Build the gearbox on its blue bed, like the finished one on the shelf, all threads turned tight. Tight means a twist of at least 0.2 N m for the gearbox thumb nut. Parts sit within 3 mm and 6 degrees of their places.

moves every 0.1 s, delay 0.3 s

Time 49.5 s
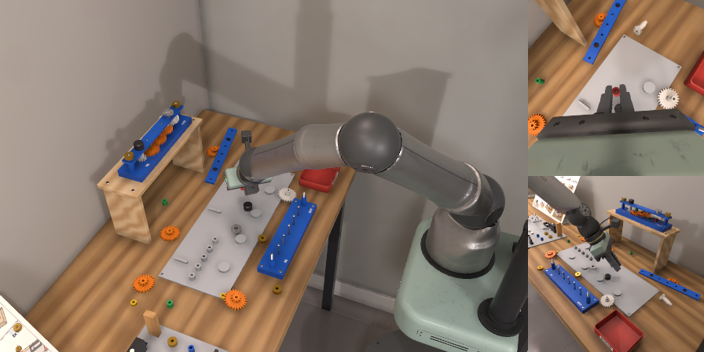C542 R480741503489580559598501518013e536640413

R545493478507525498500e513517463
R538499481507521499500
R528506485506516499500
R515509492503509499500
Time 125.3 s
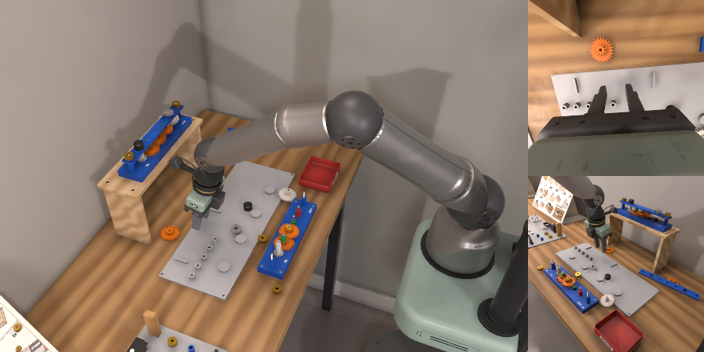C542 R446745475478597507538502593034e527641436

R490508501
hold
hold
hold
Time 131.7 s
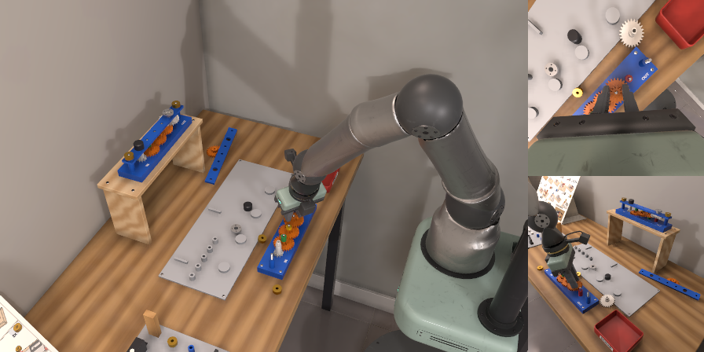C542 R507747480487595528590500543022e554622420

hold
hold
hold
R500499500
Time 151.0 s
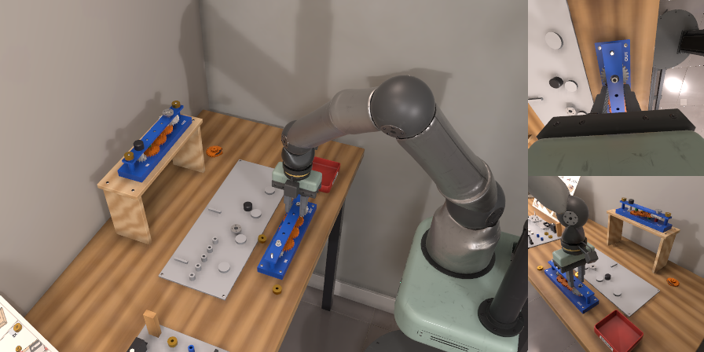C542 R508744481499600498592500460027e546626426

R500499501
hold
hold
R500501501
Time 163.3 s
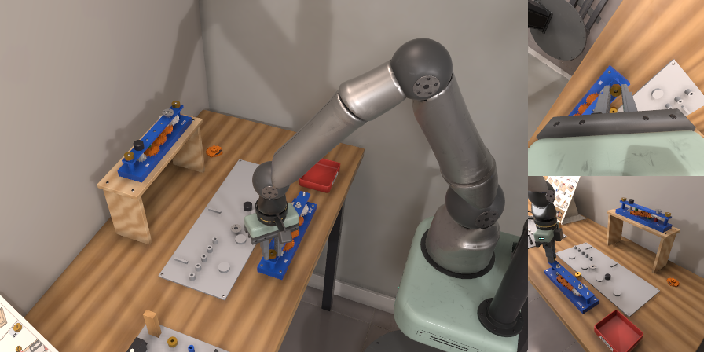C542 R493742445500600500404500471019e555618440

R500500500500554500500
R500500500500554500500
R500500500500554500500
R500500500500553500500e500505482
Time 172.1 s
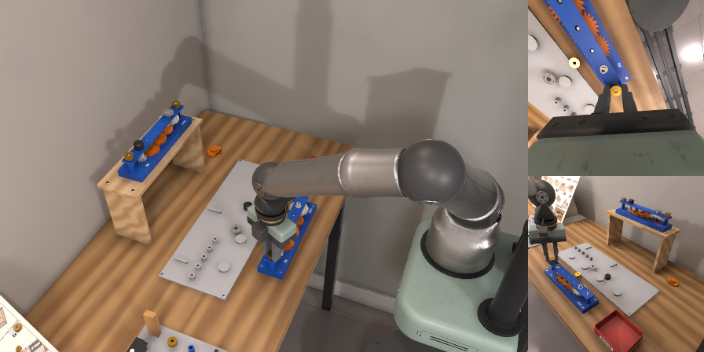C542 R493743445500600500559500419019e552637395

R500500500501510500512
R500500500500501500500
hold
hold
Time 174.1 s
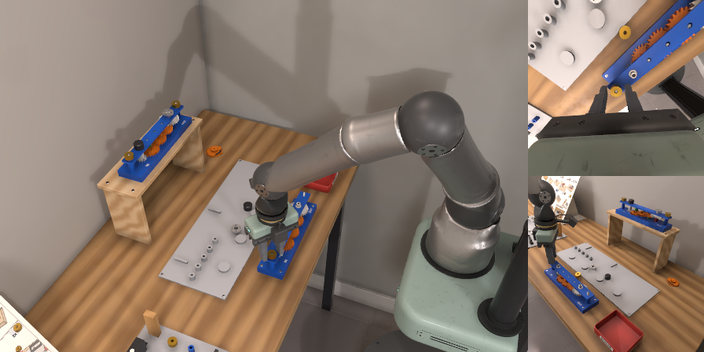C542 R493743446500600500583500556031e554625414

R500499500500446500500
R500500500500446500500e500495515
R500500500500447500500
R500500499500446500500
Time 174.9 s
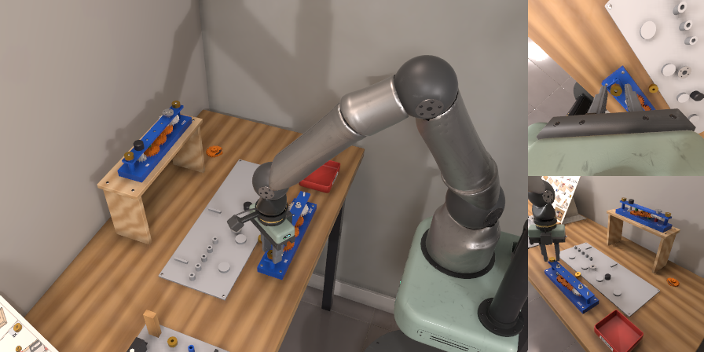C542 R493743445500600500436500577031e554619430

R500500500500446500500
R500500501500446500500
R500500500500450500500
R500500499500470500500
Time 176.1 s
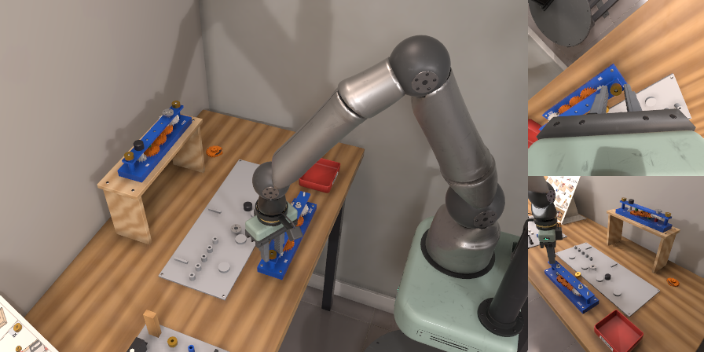C542 R493743446500600500420500439020e555618443

R500501500500524500500e499501491
R500501500500544500500
R500501500500552500500
R500501499500555500500
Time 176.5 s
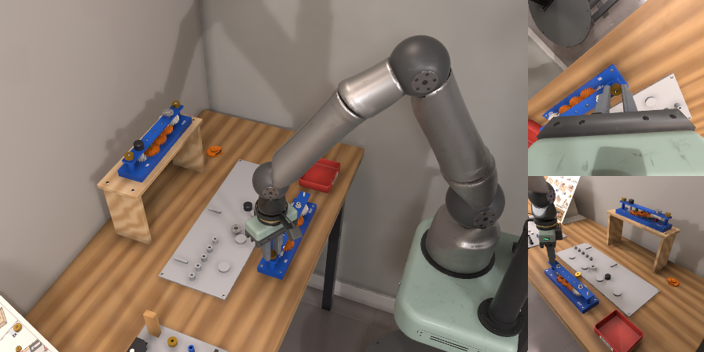C542 R493743446500600500419500441019e555618442

R500501499500555500500e499503483
R500501499500554500500
R499501500500555500500
R499501500500555500500
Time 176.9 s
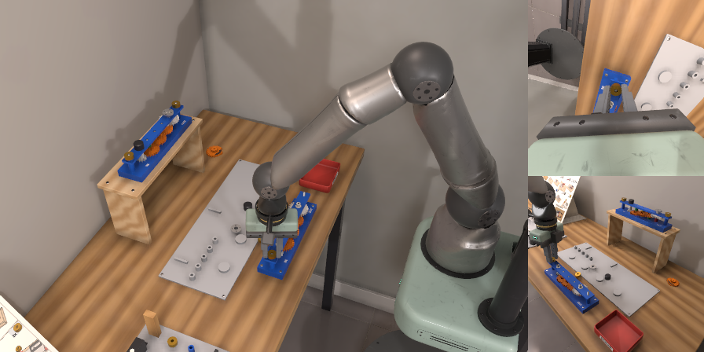C542 R493743446500600500401500512019e555618437

R499501500500555500500e499504482
R499501500500555501500
R499501500500554501500
R499501500500555500500
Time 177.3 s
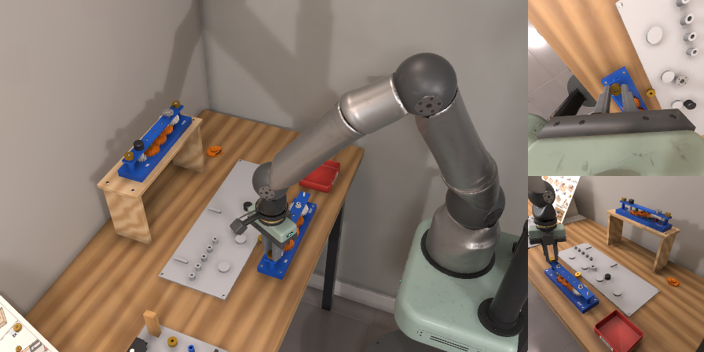C542 R493743446500600500442500581019e554619430

R499501500500555500500e499508478
R499501501500555500500
R499501501501555500500
R499501501501555500500e498510476
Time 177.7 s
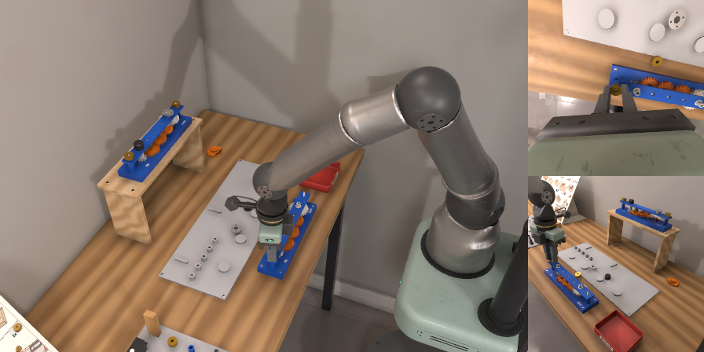C542 R493743445500600500531500595019e554622420

R499500501501555500500
R499500501501554500500
R499500501501554500500e498515475
R500500501501555500500
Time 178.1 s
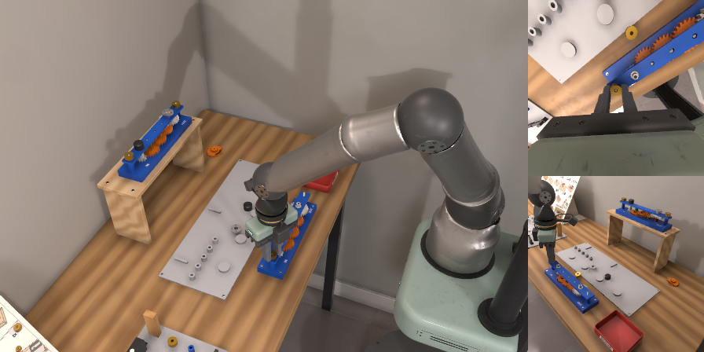C542 R493743445500600500587500550019e554625413

R500500501501555500500e498518474
R500500501501554500500
R500500501501554500500
R500500501501554500500e497521476
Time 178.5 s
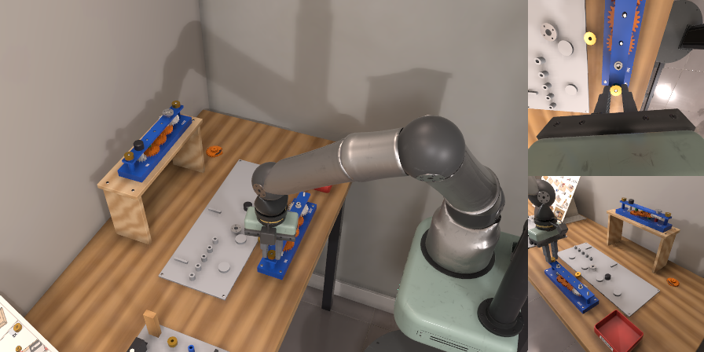C542 R493743445500600500595500469019e553631403

R501500501501554500500
R501500501501550500500
R501500501501531500500
R501500500501511500512
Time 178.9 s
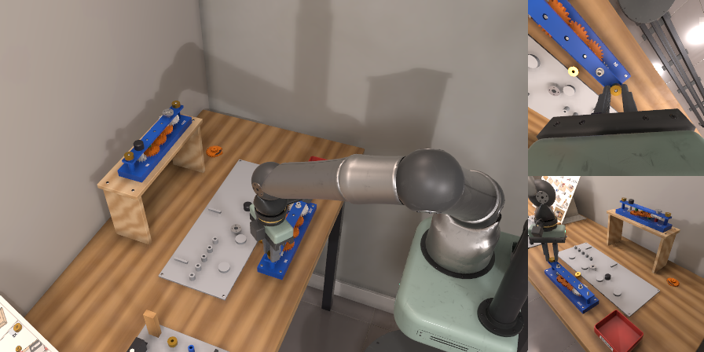C542 R493743445500600500541500409019e551639393

hold
hold
hold
R500500500500496500500
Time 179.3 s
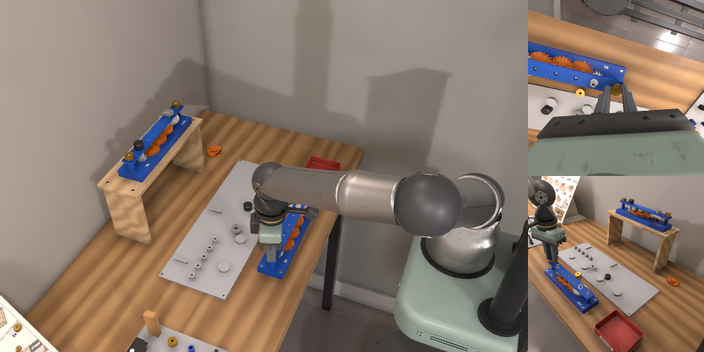C542 R493743445500600500493500400024e551644388

R500500500500476500500e501493506
R500500501500456500500
R500500501500448500500
R500500500500446500500e503481520
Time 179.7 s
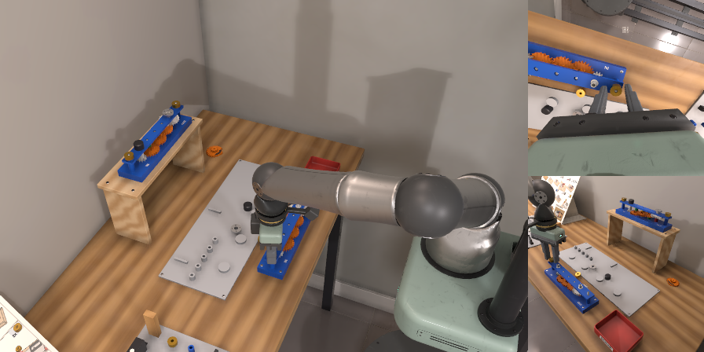C542 R493743445500600500501500400031e551643389

R500500499500446500500
R500500500500446500500
R500499501500446500500e502484523
R500499500500447499500
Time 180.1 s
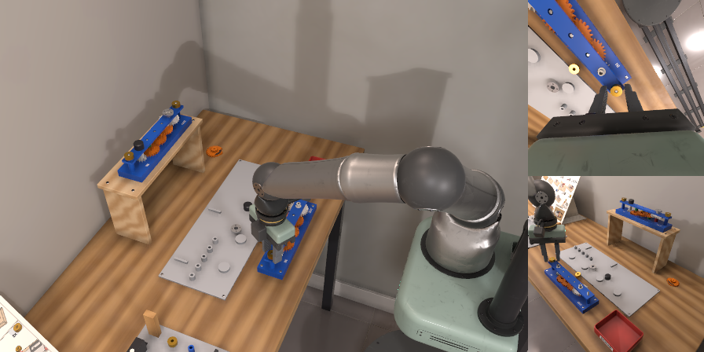C542 R493743445500600501572501431031e552634398

R499500499500446499500
R499500500500446500500
R500500500500447500500e502489521
R501500500500447500500
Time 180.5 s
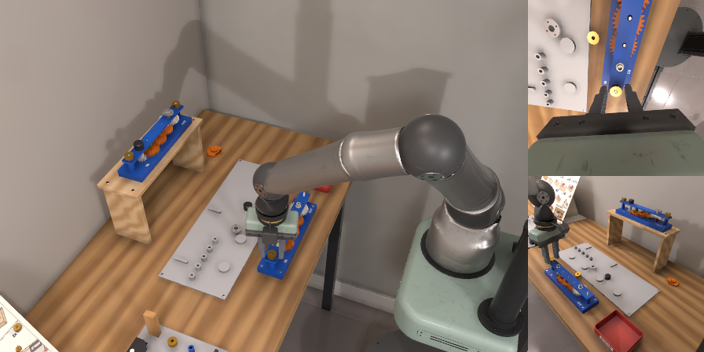C542 R493743445500600501600500496031e553629406

R500500500500446500500
R500499501500446499500e500493519
R500500500500446499500
R500500499500446500500
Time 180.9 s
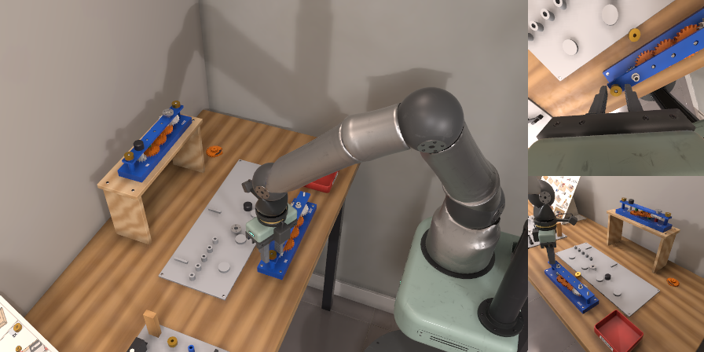C542 R493743445500600501570500571031e554624416

R500499500500447500500
R500500500500447500500e500496515
R500500500500446500500
R500500500500446499500
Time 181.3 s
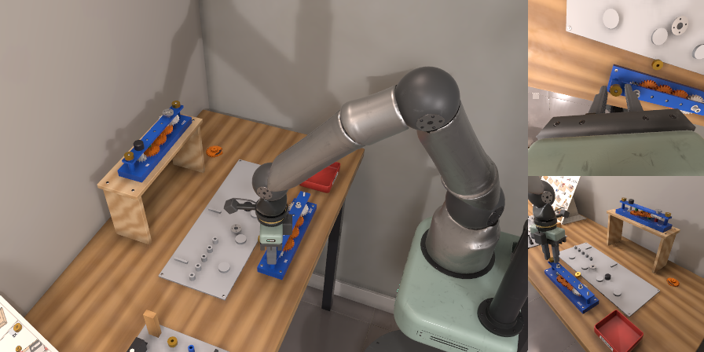C542 R493743445500600501493499600031e554621425

R500500501500446499500
R500500500500446500500e500498513
R500500500500447500500
R500500500500446500500
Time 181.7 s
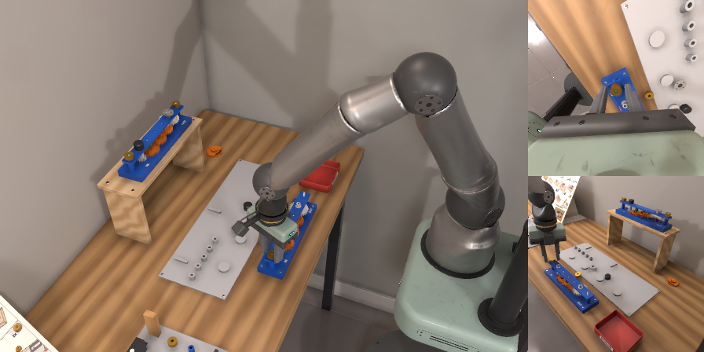C542 R493743445500600500422500562031e554619432

R500500500500446500500
R500500500500450500500
R500500500500470500500
R500500500500490500500
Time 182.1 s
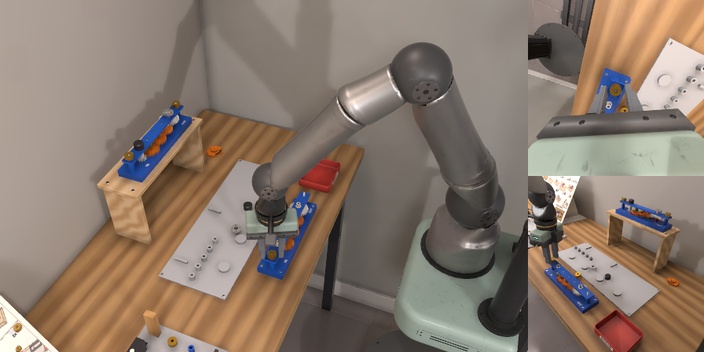C542 R493743446500600501404500473031e554618440

hold
hold
R500500500499501500469
hold
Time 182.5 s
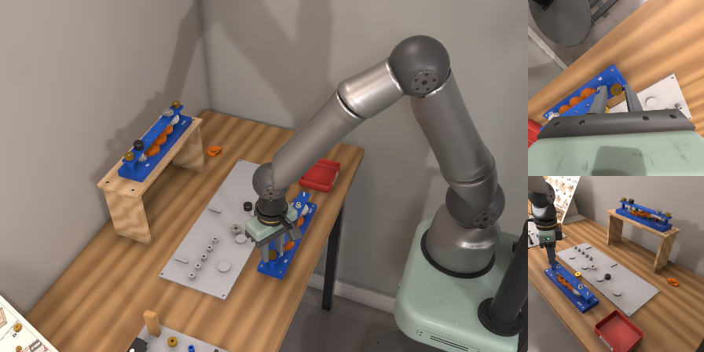C542 R493743446500600501420500440031e554618442

R500501500500500500500
hold
R500501500500504500500e500501495
R500501500500523500500
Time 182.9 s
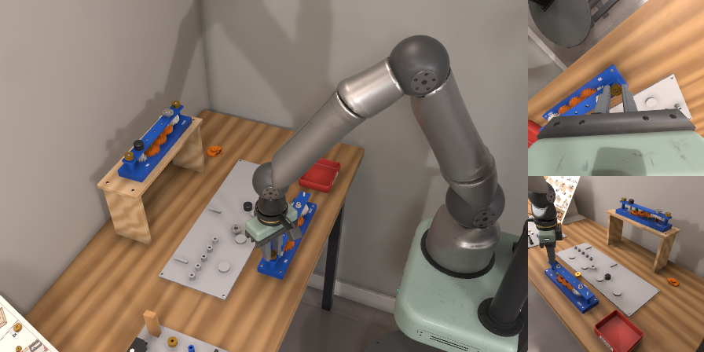C542 R493743445500600500420500440020e554618443

R500501500500544500500
R500501500500553500500
R500501500500554500500
R500501500500554500500e499503483
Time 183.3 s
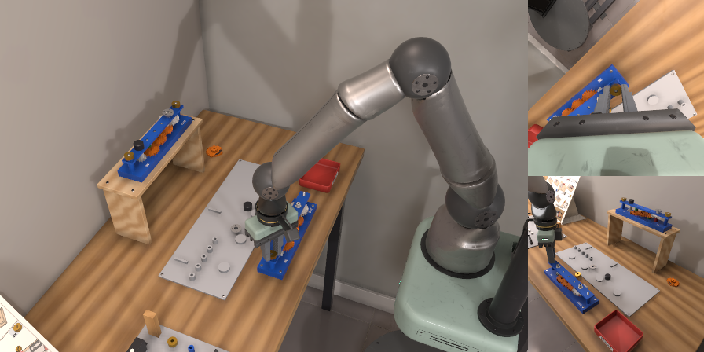C542 R493743445500600500408500461019e554618440

R500501500500555500500
R500501500500554500500
R500501500500554500500
R500501500500554500500e499504482
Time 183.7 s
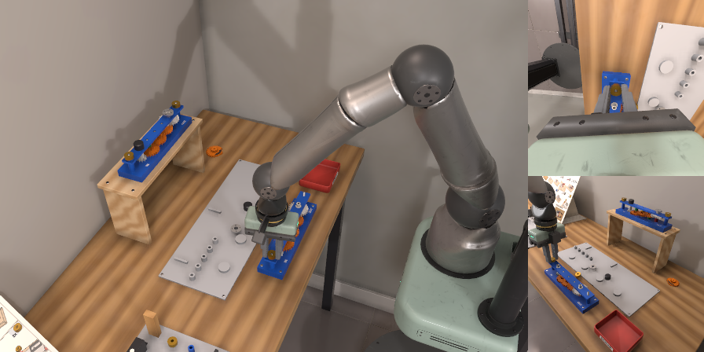C542 R493743445500600500405500532019e554619435

R500501500500554500500
R500501500500554500500
R499501500500555500500
R499501500500555500500e498508478
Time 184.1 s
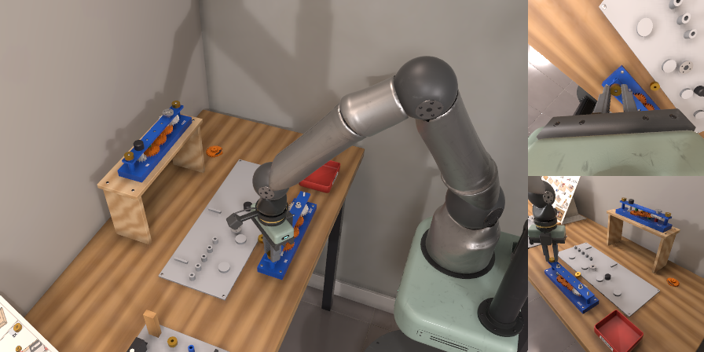C542 R493743445500600500460500592019e554620428

R499500500500554500500
R500500501500554500500
R500500501500554500500e498511477
R500500501501554500500
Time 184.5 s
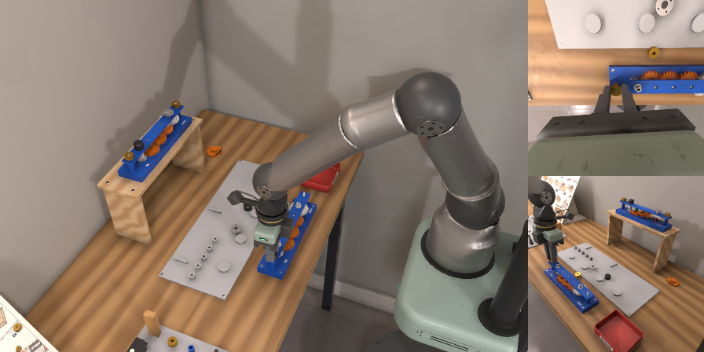C542 R493743445500600500542500591019e554622420

R500500501501554500500
R500500501500553500500
R500500501500554500500e497516475
R500500501501554500500
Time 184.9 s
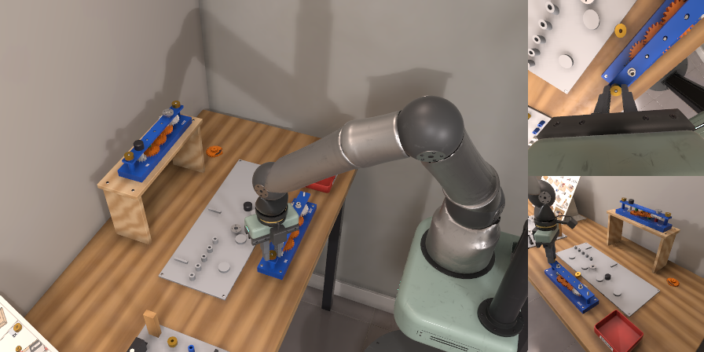C542 R493743445500600500595500530019e553627410

R500500501501554500500
R500500501501554500500
R500500501500554500500e497522477
R500500501500554500500
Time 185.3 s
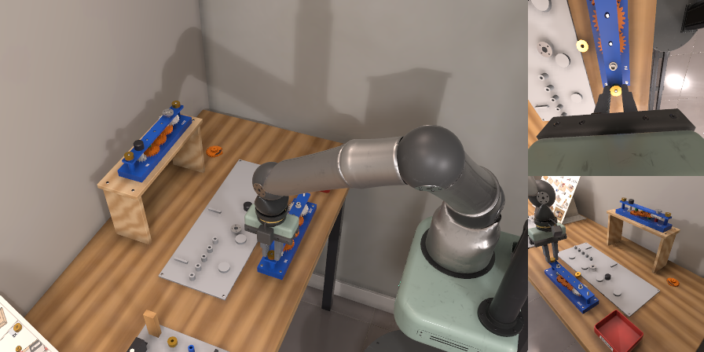C542 R493743445500600500587500450019e552633400

R500500501501550500500
R500500500501531500500
R500500500501510500512
hold
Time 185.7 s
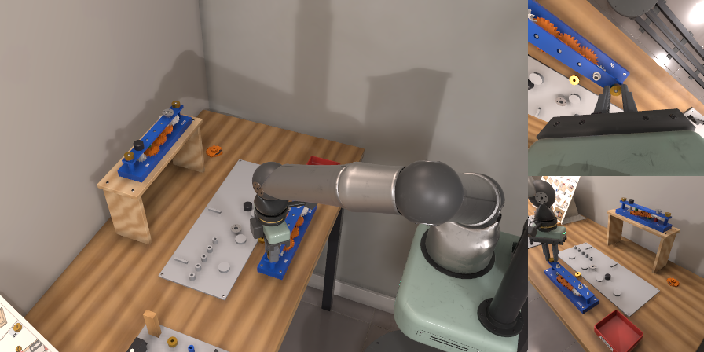C542 R493743445500600500511500401019e551644389

hold
hold
R500500500500497500500
R500500500500478500500
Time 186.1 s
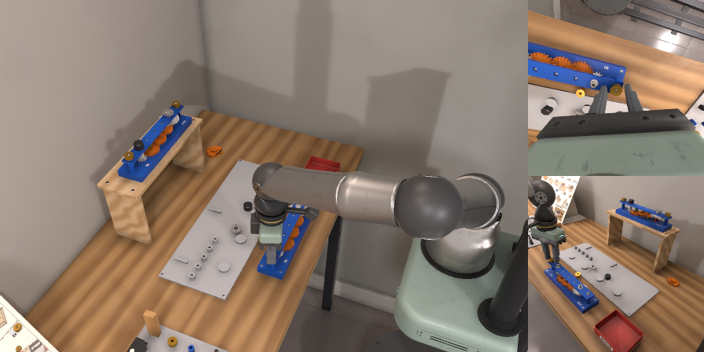C542 R493743445500600500494500400031e551645388

R500500500500459500500e502486513
R500500501500451500500
R500500500500449499500
R500500500500449500500
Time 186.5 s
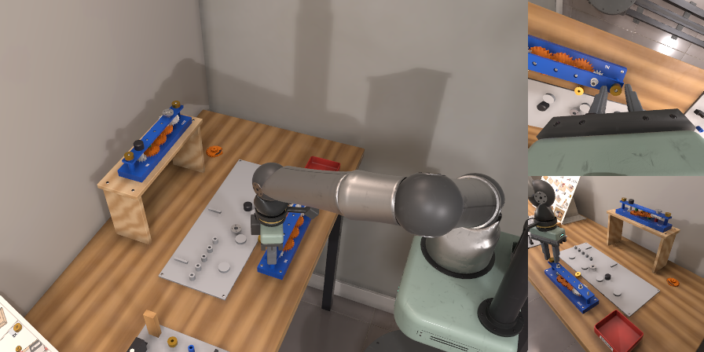C542 R493743445500600500508500400031e551643389

R500500500500450500500e502484519
R501500500500450500500
R500500500500449500500
R500499501500449500500
